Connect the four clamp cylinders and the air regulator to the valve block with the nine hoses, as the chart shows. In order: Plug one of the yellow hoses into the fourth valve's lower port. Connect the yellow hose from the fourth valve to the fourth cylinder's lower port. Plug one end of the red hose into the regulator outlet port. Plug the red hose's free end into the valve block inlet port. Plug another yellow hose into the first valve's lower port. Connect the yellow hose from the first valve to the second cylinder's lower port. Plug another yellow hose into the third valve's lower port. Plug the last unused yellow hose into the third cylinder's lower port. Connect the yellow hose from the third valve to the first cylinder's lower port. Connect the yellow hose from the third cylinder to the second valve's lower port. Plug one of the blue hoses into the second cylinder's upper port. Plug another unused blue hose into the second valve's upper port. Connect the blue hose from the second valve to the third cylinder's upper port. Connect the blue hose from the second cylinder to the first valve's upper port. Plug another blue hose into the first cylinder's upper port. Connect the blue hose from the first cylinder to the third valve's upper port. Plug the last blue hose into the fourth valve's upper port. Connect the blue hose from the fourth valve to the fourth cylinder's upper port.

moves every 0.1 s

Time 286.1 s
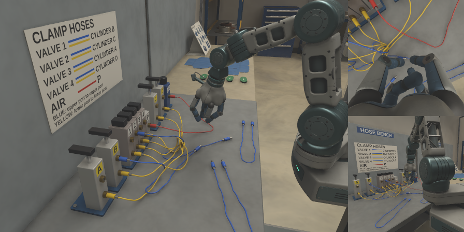C528 R531623467484597516598517494017t500482658i527500660m500518657r523500599e590526413

R541514520495536490500e493506509
R541516520497537490500
R541519519499537490500
R539522520501535491500
R530526516502527493500
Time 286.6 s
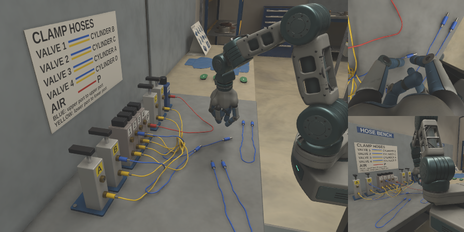C528 R552633477510598515576502435017t500482658i527500660m500518657r523500599e585529420

R521527510502518495500
R510524504501509496500
R503518501
R500509500
R500503500
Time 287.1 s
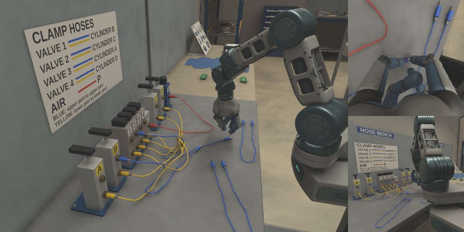C528 R556642479516598514568500427017t500482658i527500660m500518657r523500599e580533426

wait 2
Ri506500499
hold
Ri506500499
Ri506500499
Ri506500499
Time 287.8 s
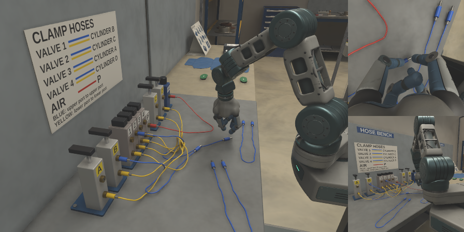C528 R556642479516598514568500427017t500482658i533500659m500518657r523500599e580533426

Ri507500499
hold
hold
Ri502500500
hold
hold
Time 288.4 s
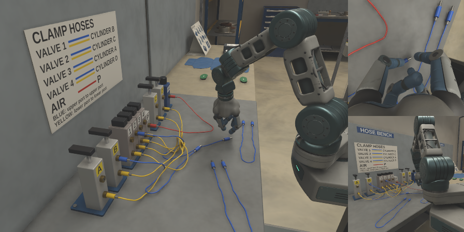C528 R556642479516598514568500427017t500482658i541500658m500518657r523500599e580533426

R500506500
R500512500500500501500
R500516501
R501517501
R501514500
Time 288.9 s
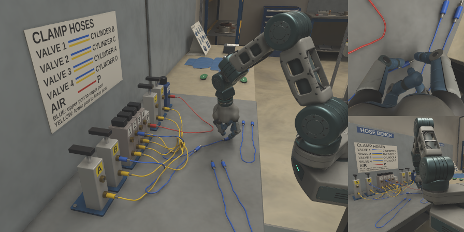C528 R556649479515598514568500427017t500482658i541500658m500518657r523500599e578535429

R500510500
R500506500
R500503500
R500501500
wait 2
Rt500503500m500498500
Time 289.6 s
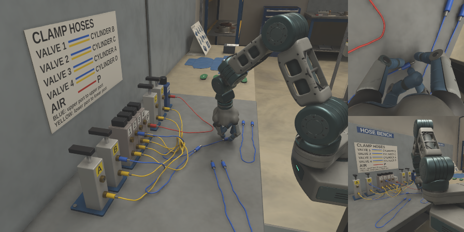C528 R556651479515598515568500427016t500482658i541500658m500518657r523500599e577536430

hold
Rt500503500m500498500
Rt500503500m500498500
Rt500503500m500498500
Rm500498500
Rm500498500
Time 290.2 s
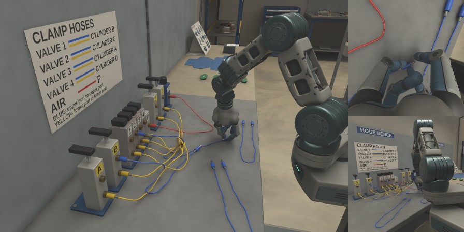C528 R556651479515598515568500427008t500487658i541500658m500515657r523500599e577536430

Rt500501500m500498500
Rt500502500m500498500
Rt500503499m500498500
hold
Rt500503498
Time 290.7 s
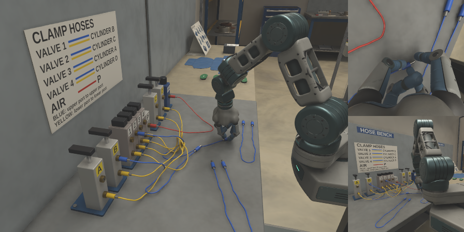C528 R556651479515598515568500427007t500489658i541500658m500515658r523500599e577536430

Rm500498500
hold
R499501502500497500500t500500499
R497501504500493500500
R493500509500485500500
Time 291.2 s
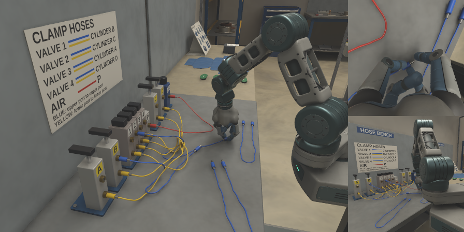C528 R556651480514598515572500430006t500490656i541500658m500515659r523500599e577536430

R489500515500478500500
R491500521500475500500t500499502m500496499
R495500525500476500500t500500502m500495498
R500500528500480500500t500501501m500494498
R504501529500485500500t500501500
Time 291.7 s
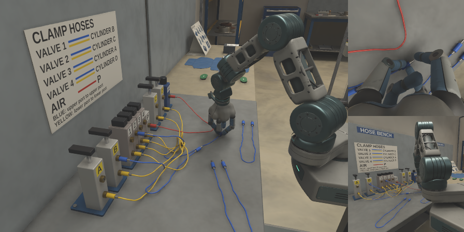C528 R552651491508598519593500464005t500488659i541500658m500512658r523500599e576537436

R505501524500490501500t500502499m500497498
R504500516500494501500t500502498m500498499
R503500508500497500500
hold
Rt500499500m500501500
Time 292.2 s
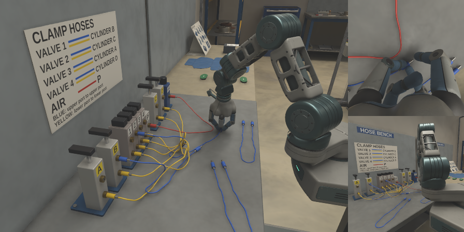C528 R554651498505598520597500474003t500489657i541500658m500511657r523500599e577537441

Rt500499501m500502500
hold
Rt500497500m500502500
Rm500502500
Rt500497500m500502500
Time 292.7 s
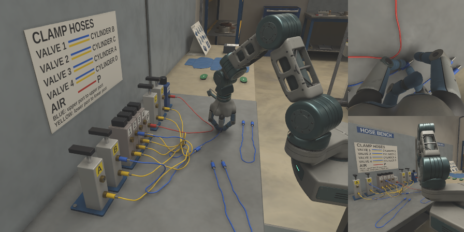C528 R554651498505598520597500474008t500486657i541500658m500513657r523500599e577537441

Rt500497500m500502500
Rt500497500m500502500
Rm500502500
Rm500502500
Rm500503500
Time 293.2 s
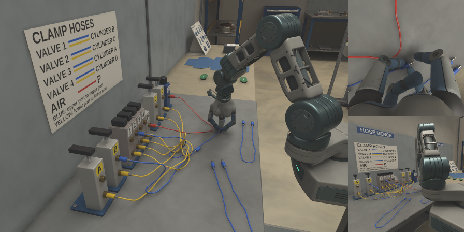C528 R554651498505598520597500474014t500482657i541500658m500516657r523500599e577537441

hold
hold
hold
hold
hold
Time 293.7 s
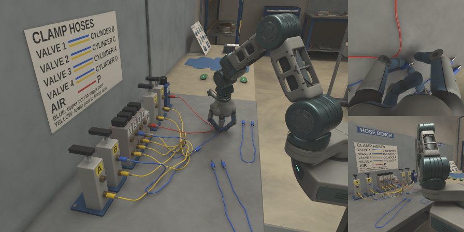C528 R554651498505598520597500474017t500482658i541500658m500518657r523500599e577537441

R500489500500501500500
R499480499500503501500
R496479496497513502500
R493486493494523503500
R491493494493524503500e499504501
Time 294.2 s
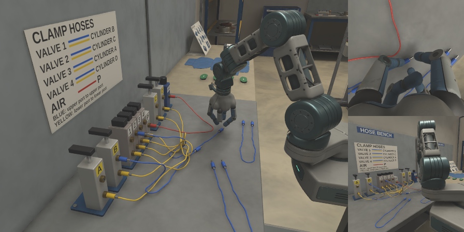C528 R553644497506599515590501457017t500482658i541500658m500518657r523500599e578535439

R493498494494520503500e499504504
R496499495496515502500
R497500498498510501500
hold
R500500499499501500500
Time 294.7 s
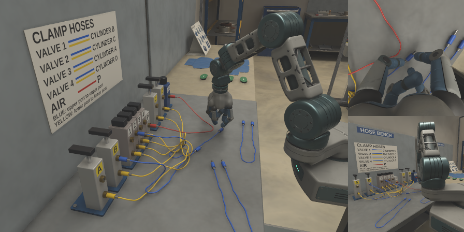C528 R550643494505600508577501437017t500482658i541500658m500518657r523500599e577536440

hold
hold
hold
R500505500
R500511501
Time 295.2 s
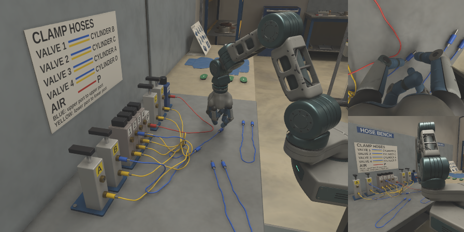C528 R550644494506600507577500437017t500482658i541500658m500518657r523500599e577536440

R500516500
R501517500
R501514500
R500510500
R500506500
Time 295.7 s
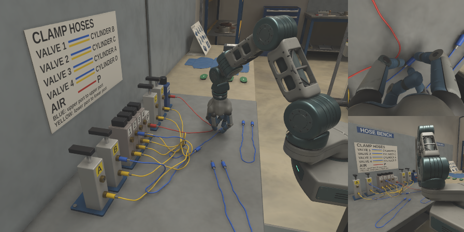C528 R551651495506600507577500437017t500482658i541500658m500518657r523500599e575539444

R500504500
Ri500500499
hold
Ri501500500
Ri501500501
Ri501500502
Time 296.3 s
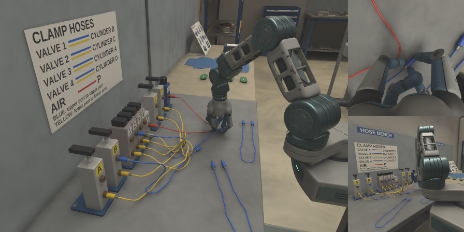C528 R550652495506600507577500437017t500482658i541500657m500518657r523500599e575539444

Rt500506500i500500502m500494500
Ri500500502
Rm500494500
Rt500503500m500493499
Rt500503499i501500500m500493498
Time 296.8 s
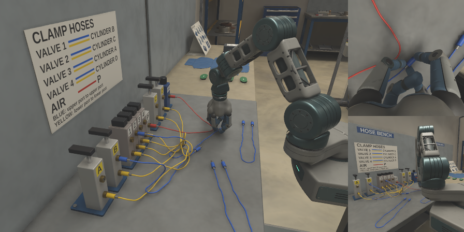C528 R550652495506600508577500437005t500487658i541500658m500512658r523500599e575539444

Rt500504498m500491497
Rt500505498i502500499m500490496
Rt500506498i502500499m500489495
Rt500507497i502500499m500487493
Rt500507496i501500499
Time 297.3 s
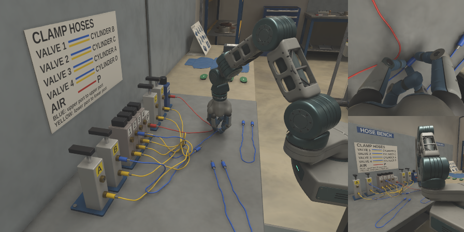C528 R550652495506600507577500437003t500488658i542500657m500510658r523500599e575539444

hold
hold
hold
R500500500t500501500i498500502m500497498
R500499500t500502499i494500502m500495496
R500496500m500494496
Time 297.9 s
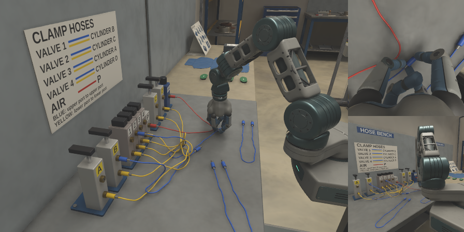C528 R550652495506600507577500437004t500487658i542500658m500510657r523500599e575539444

R500492500t500505497i494500501m500491494
R500481500t500506497m500489494
R500471500t500507496i499500499m500487493
R500471500
R500478500
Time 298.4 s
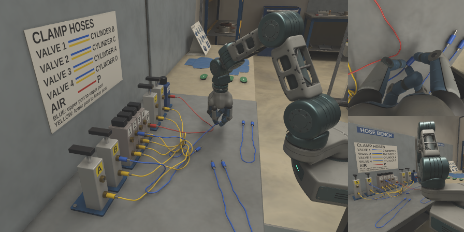C528 R550641494505600507577500437003t500487658i539500658m500509657r523500599e578535440

R500488501
Rt500502500i502500499m500497499
R500500500t500503500i504500499m500496499
Rt500505499i505500498m500494498
Rt500506498i501500500m500491497
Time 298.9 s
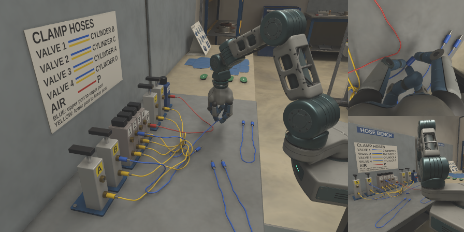C528 R550638494506600507577500437004t500487659i543500657m500510658r523500599e579534439

Rt500507497i497500501m500489495
Rt500508495i494500502m500487492
Rt500509494i494500502m500488493
Rt500509493i493500502
Rt500510492m500488493
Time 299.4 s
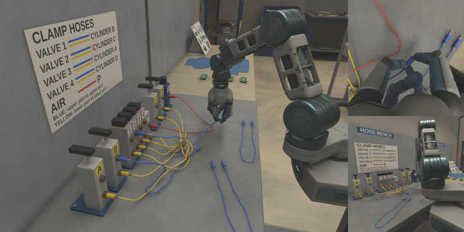C528 R550638494506600507577500437003t500488657i539500659m500510658r523500599e579534439

Ri493500501
Rt500511495i491500499
hold
hold
hold
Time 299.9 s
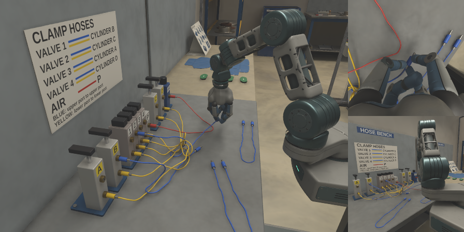C528 R550638494506600507577500437002t500490656i530500660m500511658r523500599e579534439

R497491501500495502500
R493483501501488504500
R487482502502478507500
R480485503503470509500
R477488504505466510500
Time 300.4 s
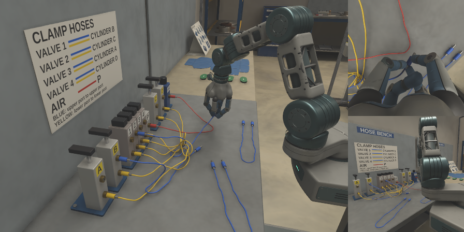C528 R545632495494599510592509462002t500490656i530500660m500511658r523500599e582532436

R476490504507465511500
R476490504509465511500
R477491505510465510500
R477492504512466510500e505502500
R477493504514467510500e506503501
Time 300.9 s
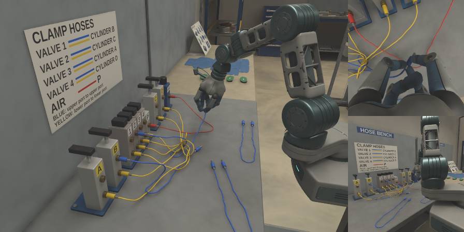C528 R531627498469594514593527526002t500490656i530500660m500511658r523500599e585531435

R476494503516467510500e505504501
R476495504517468509500
R476496504519469509500
R475497504521470509500
R472499504523471509500
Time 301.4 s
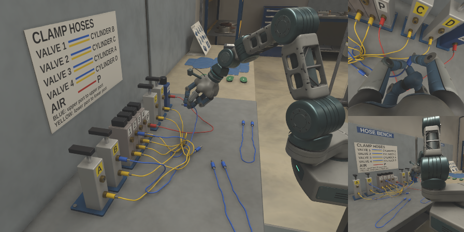C528 R518624500445582518557520580002t500490656i530500660m500511658r523500599e586533437

R470501506523473508500
R469506507518480506500
R469509507511488504500
R475510506505495502500
R483508505
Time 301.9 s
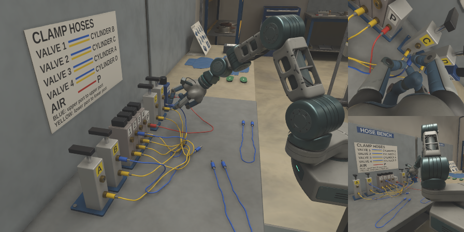C528 R502626503432571519528500596002t500490656i530500659m500511658r523500599e580539445

R492504502
R498501501
hold
hold
R495500501499502495500
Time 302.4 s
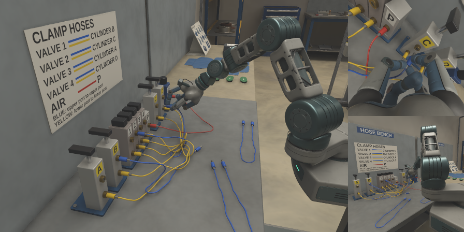C528 R500628504433572520528500596002t500490656i530500659m500511658r523500599e579540446

R490500502497503490500
R489499502497504490500
R494499502498503493500
R498498501
hold
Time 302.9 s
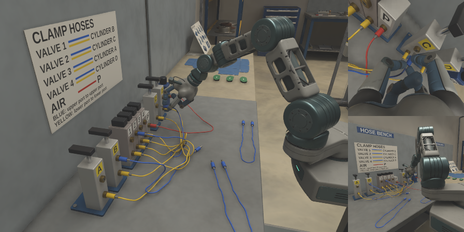C528 R497627504443580520532500595002t500490656i530500659m500511658r523500599e574540445

hold
R498500500
R496500501
R496500502
R496500501
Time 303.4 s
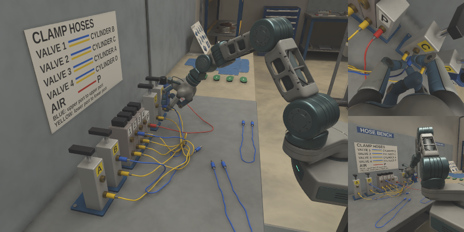C528 R495627505443580520532500595002t500490656i530500659m500511658r523500599e573540445

R497499501
R497499501
R497500501
R497500501
hold
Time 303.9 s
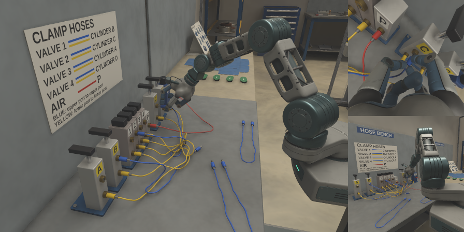C528 R494627505443580520532500595002t500490656i529500659m500511658r523500599e572541446

Rt500498502i498500500m500494497
Rt500497504i496500500m500491495
Rt500497503i495500499m500490494
Rt500500501m500489494
Rt500505497i496500499m500490493
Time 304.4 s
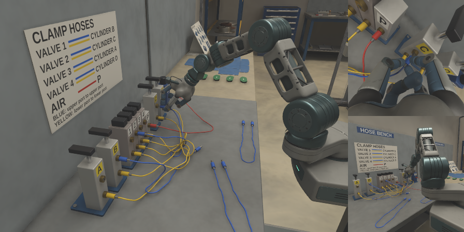C528 R494627505443580520532500595003t500484661i525500659m500506655r523500599e572541446

Rt500509494i495500500m500491495
R501500500
R503501499t500506497m500502502
R504503500t500509495m500503502
R503504501t500512494
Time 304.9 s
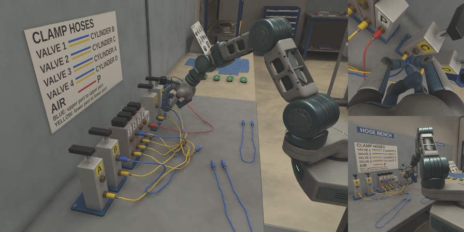C528 R495628505443580520532500595000t500490656i522500659m500509657r523500599e573540446

Rt500512494m500499500
R500501501t500500501m500498499
R498500500t500495503
Rt500495503m500497498
Rt500496502
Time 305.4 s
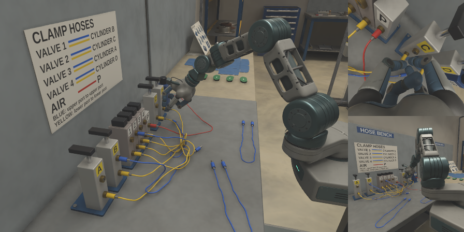C528 R494628505443580520532500595000t500490657i521500659m500509657r523500599e573541446

hold
Rt500497500m500503501
Rt500493500m500506501
Rt500494500m500506500
Rm500507500
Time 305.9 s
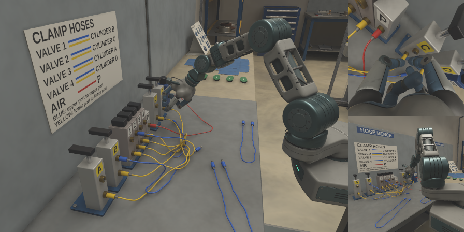C528 R495628505443580520532500595011t500483658i521500659m500513657r523500599e573541446

hold
Rm500504501
hold
hold
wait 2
R508497498
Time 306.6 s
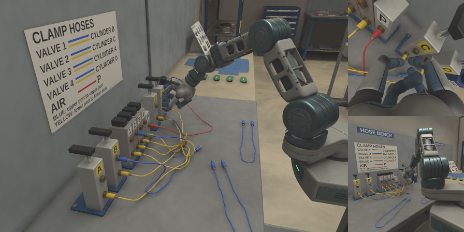C528 R495628505443580520532500595017t500482658i521500659m500518658r523500599e573541446

R515492496
R518486495
R516484495
R512487497
R507491498
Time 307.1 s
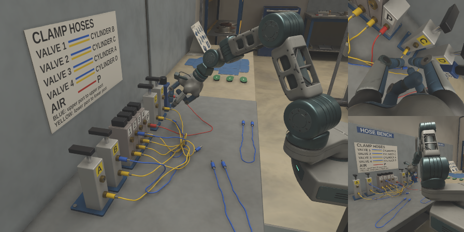C528 R503621503443580520532500595017t500482658i521500659m500518658r523500599e578536442

R503495499
hold
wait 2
Ri506500500
hold
Ri506500499
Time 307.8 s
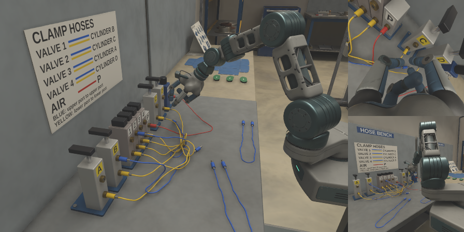C528 R503621503443580520532500595017t500482658i525500659m500518658r523500599e579535441

Ri506500499
Ri506500499
Ri506500499
Ri507500499
Ri508500500
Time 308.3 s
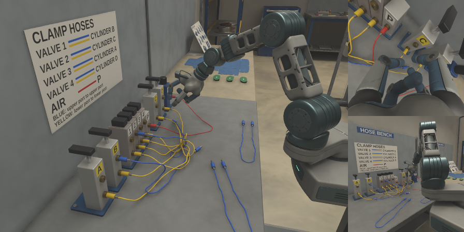C528 R503621503443580520532500595017t500482658i533500657m500518658r523500599e579535441

Ri508500500
Ri505500500
hold
hold
R504504505501506501500
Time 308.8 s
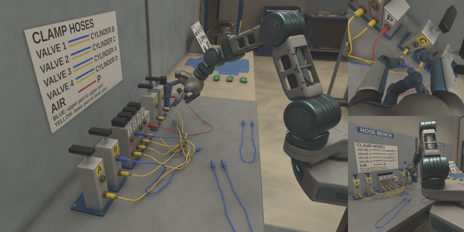C528 R503621503443580520533500594017t500482658i541500658m500518658r523500599e579535441

R508510511502512502500
R513517516503519504500
R516522520504523506500
R515527520505523507500
R510530518505519507500
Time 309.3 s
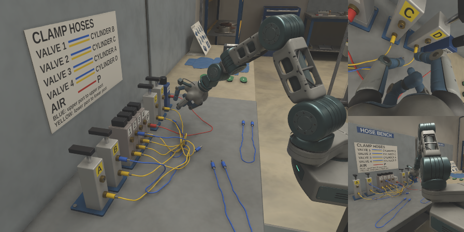C528 R510631513447572544564499577017t500482658i541500657m500518658r523500599e578538440

R503529512503512505500
R498525507502506502500
R495518503
R496512501
hold
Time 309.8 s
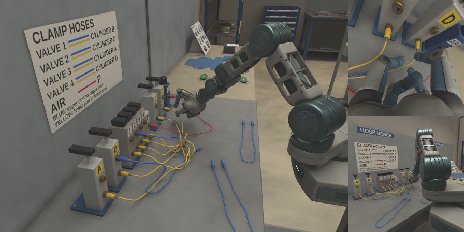C528 R509641516449570550570500572017t500482658i541500657m500518658r523500599e573544444

R500501500
hold
hold
R497505501
R493510501
R491514502
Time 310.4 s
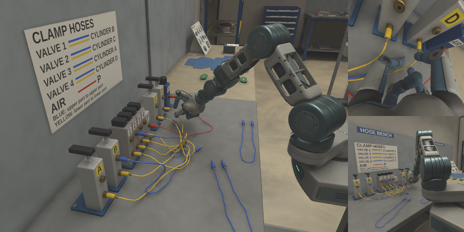C528 R507643516449570550570500572017t500482658i541500657m500518658r523500599e571545445

R490515502500500501500
R489516503e491516506
R489516503
R492513501
R495509501
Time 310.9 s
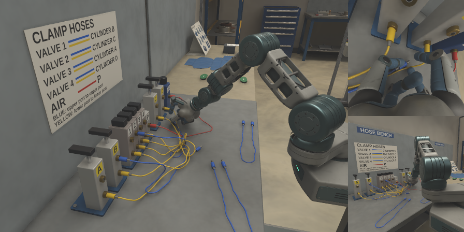C528 R502651517448569550570500572017t500482658i541500657m500518658r523500599e567552448

R497506501
hold
R499502500
R499501500t500501499
hold
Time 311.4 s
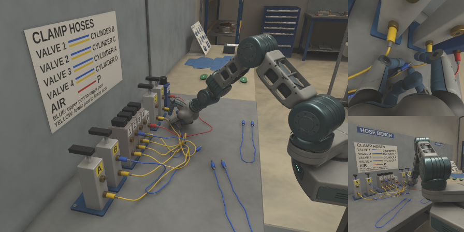C528 R501653518448569550570500572017t500482658i541500657m500518658r523500599e566553449

Rt500501499
R500501500
Rm500498500
Rt500503500
hold
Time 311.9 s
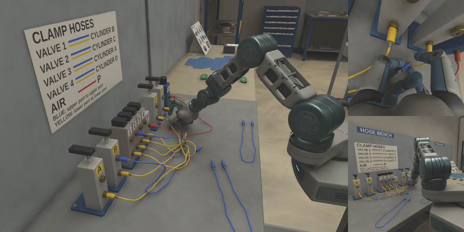C528 R501653518448569550570500572015t500483657i541500657m500518658r523500599e566553449

hold
Rt500502500
Rt500501500
Rm500499500
hold
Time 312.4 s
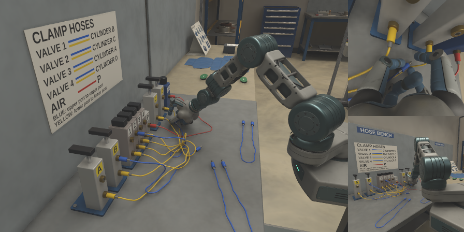C528 R501653518448569550570500572014t500484658i541500657m500518658r523500599e566553449

hold
hold
R502498500
R505494499m500500501
R510487498499501500500m500498500
